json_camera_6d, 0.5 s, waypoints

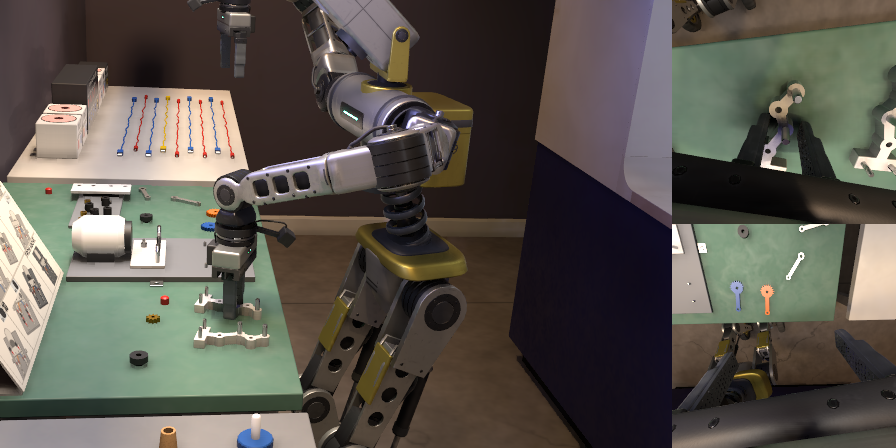R -228 -345 1906, -7 94 33, -36 -33 87, 110. L -175 141 1479, -7 94 33, -17 32 -93, 33. Base. Camera 1547, 7 -94 -33
{"right": {"position": [-0.228, -0.345, 1.906], "rotation": [-0.931, 0.056, -0.361, -0.359, -0.332, 0.872], "gripper": 0.110}, "left": {"position": [-0.175, 0.141, 1.479], "rotation": [0.983, 0.122, -0.139, -0.171, 0.316, -0.933], "gripper": 0.033}, "base": [0.000, 0.000, 0.000]}

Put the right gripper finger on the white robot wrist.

{"right": {"position": [-0.228, -0.345, 1.906], "rotation": [-0.931, 0.056, -0.361, -0.359, -0.332, 0.872], "gripper": 0.110}, "left": {"position": [-0.175, 0.141, 1.479], "rotation": [0.983, 0.123, -0.138, -0.171, 0.316, -0.933], "gripper": 0.009}, "base": [0.000, 0.000, 0.000]}
